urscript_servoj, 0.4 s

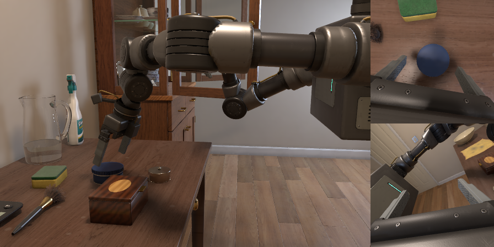R joints 53 24 -9 124 -82 28 -74, 393 -64 1066, -24 95 -19, 91 15 -39, 110. L joints 94 15 -97 72 -69 -11 -46, 697 117 835, 39 -8 -92, -21 -98 0, 110. Torso joints 605. Camera 357 969 1097, 16 -97 -19, -99 -16 -1
servoj([0.9307, 0.4138, -0.1582, 2.1684, -1.4268, 0.4862, -1.2982]) # right
rq_move(0) # right
servoj([1.6434, 0.2540, -1.6887, 1.2481, -1.2071, -0.1919, -0.8076]) # left
rq_move(0) # left
set_torso([0.605])

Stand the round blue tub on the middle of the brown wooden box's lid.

servoj([1.5758, 0.2113, -1.7223, 1.1394, -1.1238, -0.2047, -0.8774]) # left
